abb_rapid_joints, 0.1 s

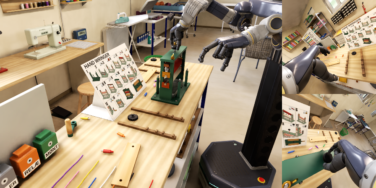R joints -10 114 -108 53 91 -115 127, 539 -21 280, 1 0 -100, 26 -97 0, 27, tips 14 18 124, 14 76 125, 6 45 63, -10 43 56, -22 42 51. L joints 88 80 -60 115 68 -64 24, 490 363 316, 42 0 -91, -91 0 -42, 86, tips 15 4 124, 24 -97 125, 6 -98 126, -10 -40 66, -21 -39 59. Torso joints 606. Base. Camera 847 1120 600, -9 -88 -47, -99 11 0
T_ROB_R: MoveAbsJ [-9.6,113.9,-108.2,52.9,90.8,-115.2,127.4], vmax, fine, tool0;
T_ROB_R: g_MoveTo 27.4;
T_ROB_R: Set_thumb [14.4,17.8,124.3];
T_ROB_R: Set_index [14.5,75.7,125.5];
T_ROB_R: Set_middle [6.4,44.7,63.0];
T_ROB_R: Set_ring [-9.9,42.7,56.2];
T_ROB_R: Set_little [-22.0,41.9,51.0];
T_ROB_L: MoveAbsJ [88.0,80.0,-60.3,115.1,68.3,-63.9,24.3], vmax, fine, tool0;
T_ROB_L: g_MoveTo 86.2;
T_ROB_L: Set_thumb [15.2,3.8,124.1];
T_ROB_L: Set_index [24.0,-97.1,125.3];
T_ROB_L: Set_middle [6.3,-97.9,125.6];
T_ROB_L: Set_ring [-9.5,-40.4,65.9];
T_ROB_L: Set_little [-21.0,-38.7,59.1];
Set_torso [605.7];
Set_base [0.0,0.0,0.0];

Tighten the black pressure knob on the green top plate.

T_ROB_R: MoveAbsJ [-9.7,113.7,-108.3,52.6,90.7,-115.1,127.3], vmax, fine, tool0;
T_ROB_R: g_MoveTo 40.1;
T_ROB_R: Set_thumb [14.4,9.4,124.3];
T_ROB_R: Set_index [14.5,83.7,125.5];
T_ROB_R: Set_middle [6.5,43.0,70.2];
T_ROB_R: Set_ring [-9.9,40.1,61.3];
T_ROB_R: Set_little [-21.0,39.8,55.7];
T_ROB_L: MoveAbsJ [87.9,80.0,-60.3,115.0,68.3,-63.9,24.3], vmax, fine, tool0;
T_ROB_L: g_MoveTo 86.1;
T_ROB_L: Set_thumb [15.1,4.5,124.0];
T_ROB_L: Set_index [24.1,-97.2,125.3];
T_ROB_L: Set_middle [6.3,-98.4,125.7];
T_ROB_L: Set_ring [-9.6,-40.4,65.6];
T_ROB_L: Set_little [-20.8,-38.8,58.7];
